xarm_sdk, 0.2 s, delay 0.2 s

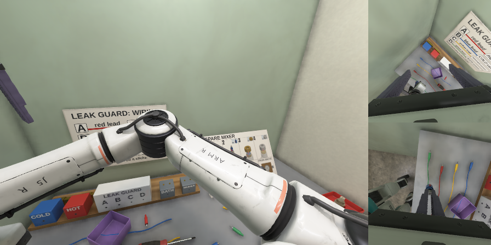R 417 90 139, 1 0 -100, 86 -51 0, 10. L 567 64 459, 31 -8 -95, 33 -93 19, 128. Base. Camera 136 -66 555, 66 -67 -33, -71 -70 0
right.set_servo_cartesian([417.5, 90.1, 138.8, 179.7, -0.3, 59.4])
right.set_gripper_position(67)
left.set_servo_cartesian([567.0, 63.6, 458.8, 168.9, -14.9, 22.4])
left.set_gripper_position(850)
base.move(0.0, 0.0, 0.0)

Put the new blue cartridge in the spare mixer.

right.set_servo_cartesian([414.9, 85.3, 150.7, 179.8, 0.0, 59.3])
right.set_gripper_position(0)
left.set_servo_cartesian([567.0, 63.8, 458.8, 169.0, -14.9, 22.4])
